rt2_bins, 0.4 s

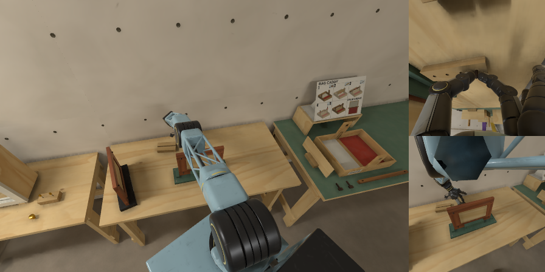R 823 -313 47, -31 -35 -89, 74 -67 0, 4, tips 0 -16 176, 30 118 162, 0 11 178, -30 117 163. Camera 4 157 1178, 54 -39 -74, -59 -81 0

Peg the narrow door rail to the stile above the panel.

0 128 128 134 128 128 128 255 128 128 128 128 128 128 128 128 128 128 128 128
